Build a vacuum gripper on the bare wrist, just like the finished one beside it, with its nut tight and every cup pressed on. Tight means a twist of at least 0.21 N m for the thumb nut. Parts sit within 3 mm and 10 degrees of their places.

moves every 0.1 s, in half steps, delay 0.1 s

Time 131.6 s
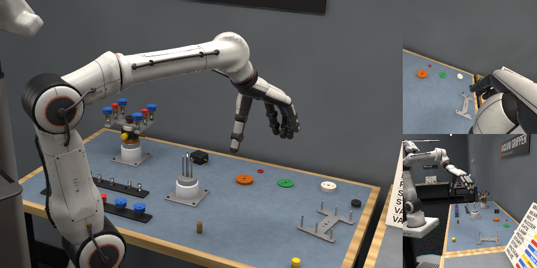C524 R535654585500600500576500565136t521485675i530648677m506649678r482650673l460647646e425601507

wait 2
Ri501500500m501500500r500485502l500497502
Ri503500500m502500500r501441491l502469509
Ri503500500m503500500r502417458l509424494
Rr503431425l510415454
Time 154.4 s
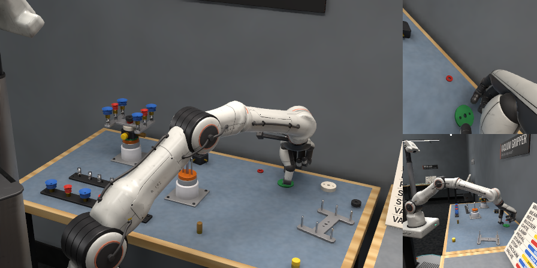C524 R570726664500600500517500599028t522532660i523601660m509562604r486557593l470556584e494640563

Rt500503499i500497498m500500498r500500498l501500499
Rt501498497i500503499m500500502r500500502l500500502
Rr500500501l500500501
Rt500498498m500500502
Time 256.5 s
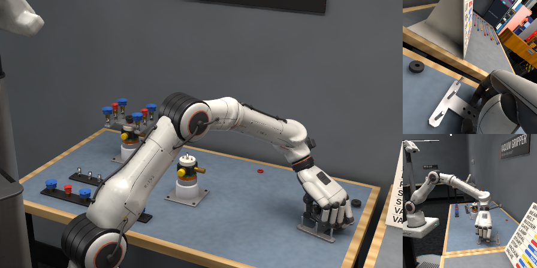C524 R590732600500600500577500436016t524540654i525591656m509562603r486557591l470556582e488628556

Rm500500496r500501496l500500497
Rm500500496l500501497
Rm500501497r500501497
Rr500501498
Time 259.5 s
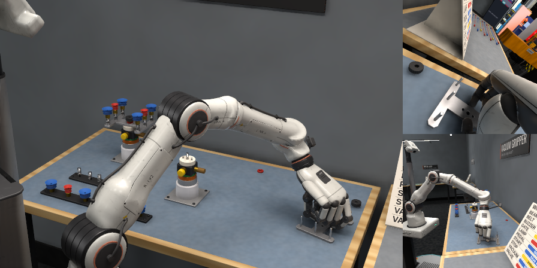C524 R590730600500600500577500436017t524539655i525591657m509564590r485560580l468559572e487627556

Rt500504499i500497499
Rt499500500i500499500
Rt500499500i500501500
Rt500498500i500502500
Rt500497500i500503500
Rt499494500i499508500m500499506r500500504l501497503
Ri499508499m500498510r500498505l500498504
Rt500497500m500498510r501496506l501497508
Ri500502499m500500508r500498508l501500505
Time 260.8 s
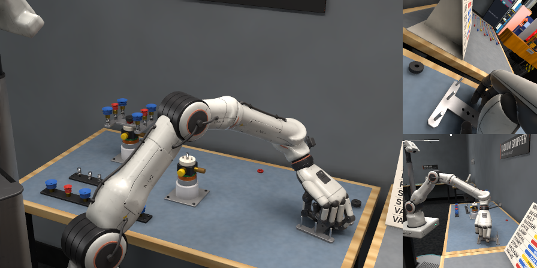C524 R590730600500600500577500436026t524533655i524600656m509562605r486557592l469556582e487627556

Rl500500502
hold
Rl501499501
Rl501499501
R498494500
R498486500
R498474500
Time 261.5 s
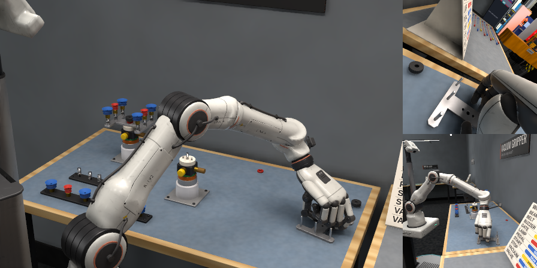C524 R589730600500600500577500436026t524533655i524600656m509562605r486557594l470555584e487627556

R500464500
R500458500
R500458498
R498458498
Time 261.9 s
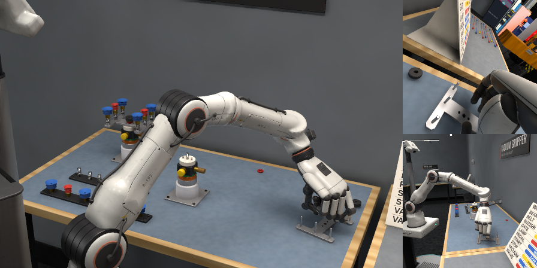C524 R590722601500600500577500436026t524533655i524600656m509562605r486557594l470555584e486625554

R498458498
R498464498
R500472500
R502480500
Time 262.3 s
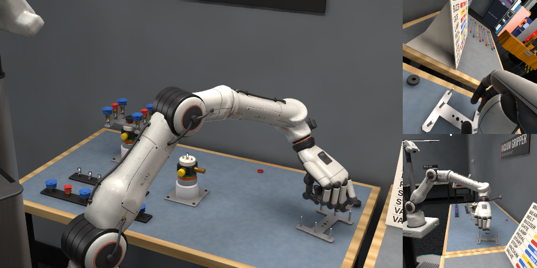C524 R589714601500600500577500436026t524533655i524600656m509562605r486557594l470555584e484623553

hold
hold
hold
hold
Rt500500501i500501503
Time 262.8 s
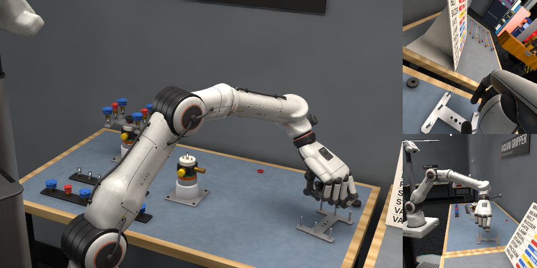C524 R590713601500600500577500436026t524533655i524600656m509562605r486557594l470555584e484623553

Rt500492510i498511513
Rt500475520i497529520
Rt500464519i498540515
Rt498462508i500532505
Rt498476500i501514500
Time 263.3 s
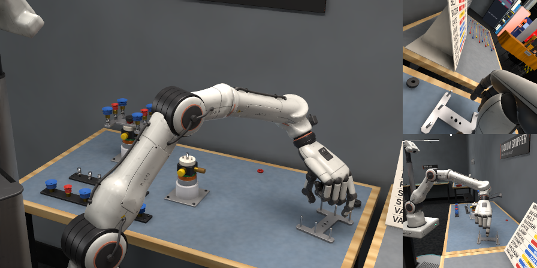C524 R590713601500600500577500436077t524502677i521638677m509562605r486557594l470555584e484623553

Ri501506499
hold
hold
Rt500499500
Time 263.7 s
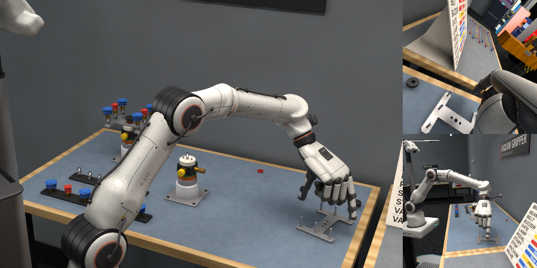C524 R590713601500600500577500436099t522485675i522648676m509562605r486557594l470555584e484623553

hold
hold
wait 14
R498498498500492500500
R498498498500484500500
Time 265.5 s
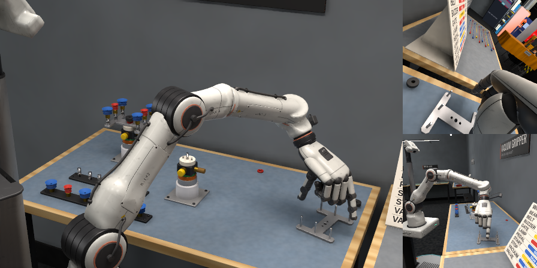C524 R590713601500600500577500437100t522484675i522648676m509562605r486557594l470555584e484623553

R500496498502474500500
R500496500502466500500
R500496498500464498500
R500498498500464498500
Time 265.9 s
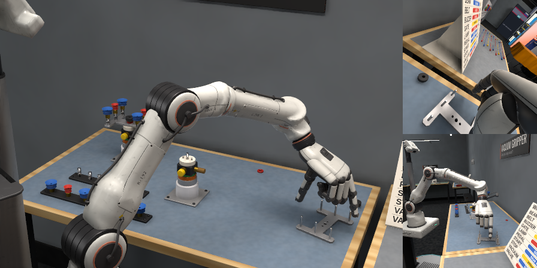C524 R590713601500600500589500454100t522484675i522648676m509562605r486557594l470555584e481619550

R500498498502464500500
R500496500502464500500
R500496500502464500500
R500498498502464500500
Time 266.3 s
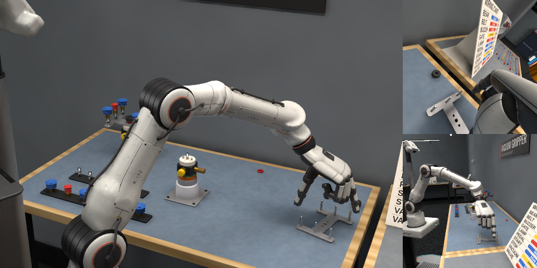C524 R590712601500600499599500484100t522484675i522648676m509562605r486557594l470555584e478615544

R500500498502464500500
R500498500502464500500
R500496500502464500500
R500496498502464500500
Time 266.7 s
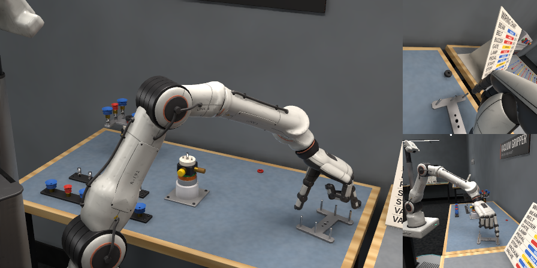C524 R590713602500600499599500512100t522484675i522648676m509562605r486557594l470555584e477613540

R502496498502462502500
R502498498502464502500
R502500498502464500500
R498500498502464500500
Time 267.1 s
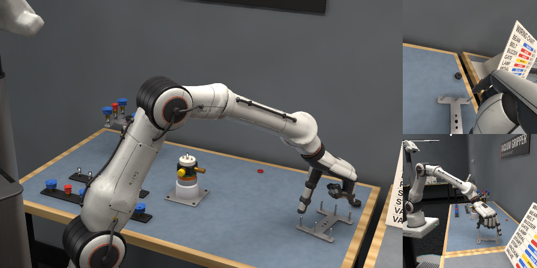C524 R590713601500600499594501535100t522484675i522648676m509562605r486557594l470555584e477612537

R500498498502464502500
R500498498502464502500
R500500498502464502500
R498502498504466501500
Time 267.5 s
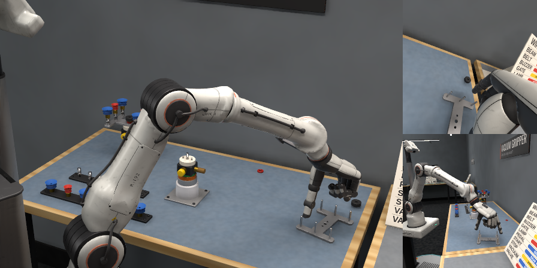C524 R591713601500600498578501562100t522484675i522648676m509562605r486557594l470555584e480613535

R498508500504472501500
R500516500502480502500
R502516500502486502500
R500510500502490500500
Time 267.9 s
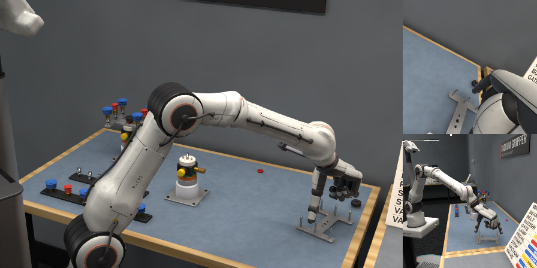C524 R591715602500600499567501574100t522484675i522648676m509562605r486557594l470555584e483615535

R498504500
hold
hold
hold
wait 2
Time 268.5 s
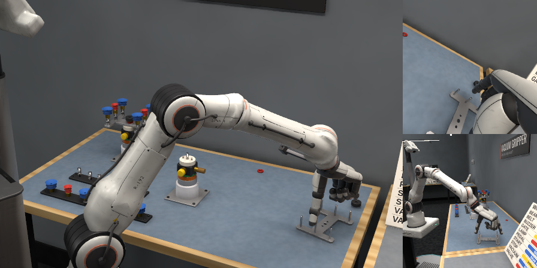C524 R591716602500600500565500576100t522484675i522648676m509562605r486557594l470555584e484615535

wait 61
R498500498
R497504496
R497508496
R497512496
R498512498
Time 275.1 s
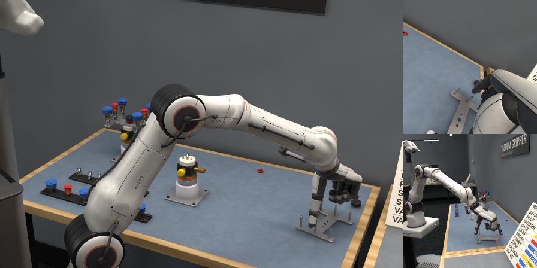C524 R590719602500600500565500576100t522484675i522648676m509562605r486557594l470555584e485616535

R497512496
R499508496
R500506498
hold
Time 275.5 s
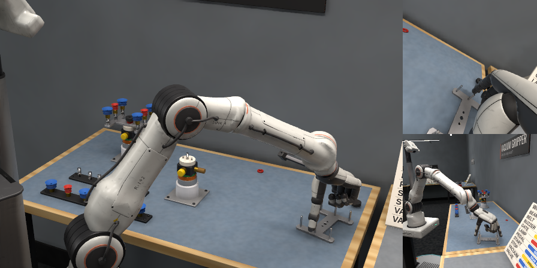C524 R590721601500600500565500576100t522484675i522648676m509562605r486557594l470555584e485616535

hold
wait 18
Rt500509502i500489502
Rt500510502
Ri499491501
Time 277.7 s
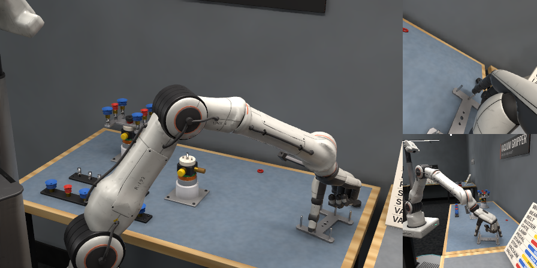C524 R590721601500600500565500576096t522486676i522645677m509562605r486557594l470555584e485616535

Rt499502500i499500500
Rt500503501i500496501r500500499
Rt500506502i501492502m500500496r500500496l500501497
Rt500508502i501490502l501501496
Rm500500495r500500496
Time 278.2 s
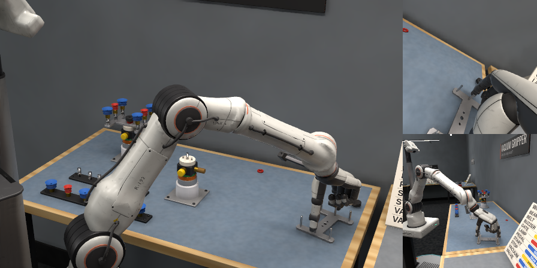C524 R590721601500600500565500576086t522492677i522637678m509562603r486557592l470556582e485616535

Rm500500495r500500496l501501496
Rr500500496
Rm500500496r500501496l500501497
Rm500500496r500501496l500501497
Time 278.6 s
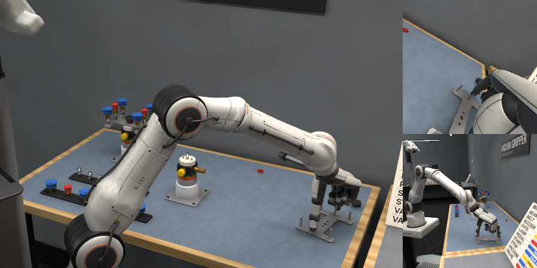C524 R590721601500600500565500576085t522493677i522637678m509562598r486557587l470557578e485616535

hold
Rm500500496r500501496l500501497
hold
Rm500501497r500501497l500501498
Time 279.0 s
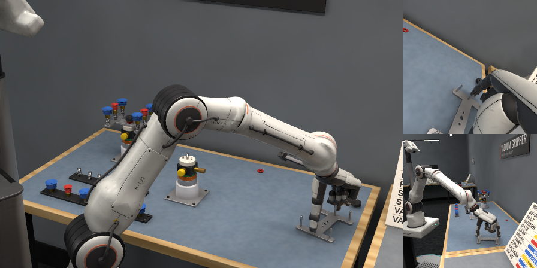C524 R590721601500600500565500576085t522493677i522637678m509562593r486558583l470558575e485616535

R498496498
R500494498m500502498r499502498
R500490498
R500488500
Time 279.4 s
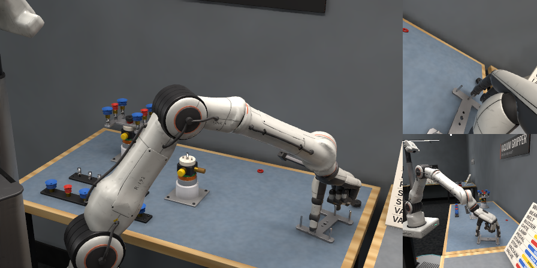C524 R590721601500600500565500576086t522493677i522637678m509563590r486559580l469559573e485616535

R500486500
R498484498
R498482498
R498480498
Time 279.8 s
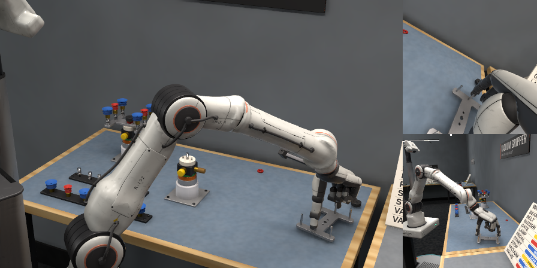C524 R590718601500600500565500576086t522493677i522637678m509564589r486560580l469559573e484615534

R500484498
R500488498
hold
hold
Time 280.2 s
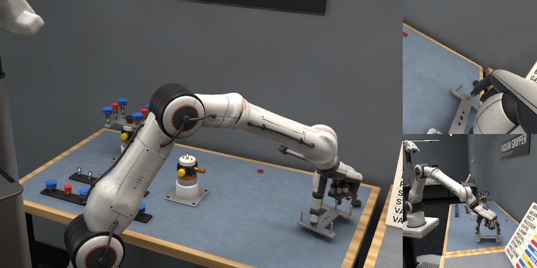C524 R590716601500600500565500576086t522493677i522637678m509564589r486560580l469559573e484615534

hold
R494486501
R487472505500504500500
R481458508500506500500
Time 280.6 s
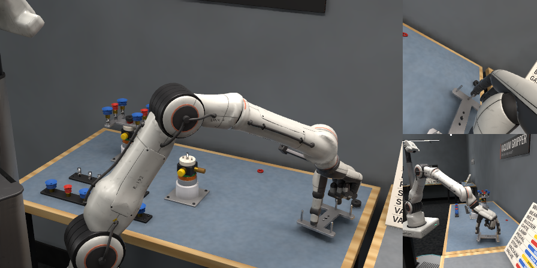C524 R590714601500600500565500576086t522493677i522637678m509564589r486560580l469559573e482614534

R477452508500508500500
R476448511500510500500
R474448511498508500500
R471448509498508500500
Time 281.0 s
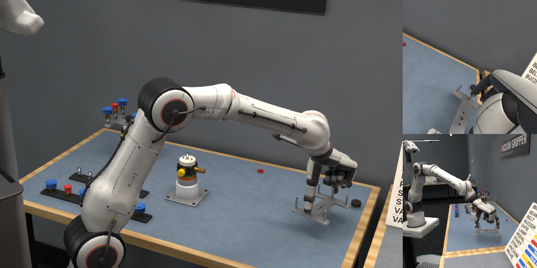C524 R585705604500600500570499571086t522493677i522637678m509564589r486560580l469559573e475610533

R466450513500510502500
R456452516500516500500
R445454521500522500500
R435464524498524500500
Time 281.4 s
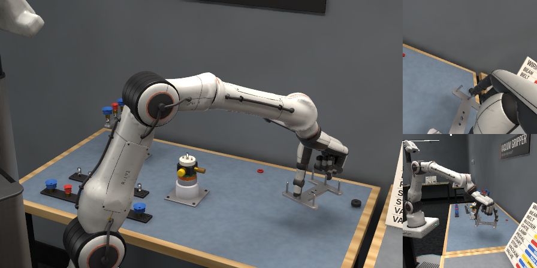C524 R577695607500600501577500563086t522493677i522637678m509564589r486560580l469559573e466606531

R430472529498526500500
R426478530498528500500
R426478528498528500500
R426480528498528502500
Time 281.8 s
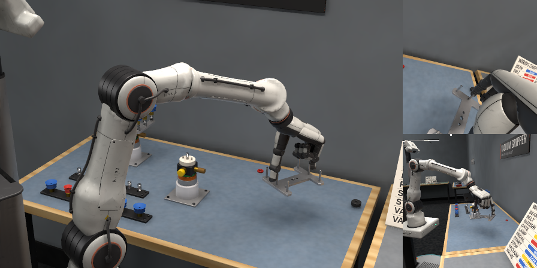C524 R562689613500600501589499546086t522493677i522637679m509564589r486560580l469559573e455603529

R426482530498528502500t501508501i499492501r500501499
R428480530498528500500
R428480528498526500500
R428480526498526502500
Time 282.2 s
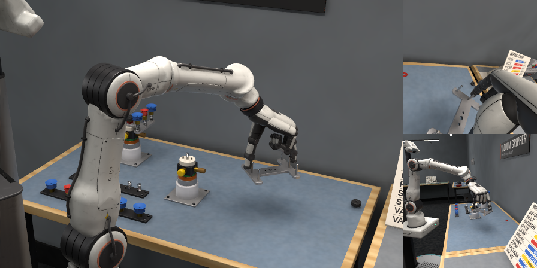C524 R548685619501600501596499528086t522493677i521636678m509564589r486561579l469559573e450602528

R427478524498528502500
R426480526498528502500
R426482530498528502500
R428484530498528502500
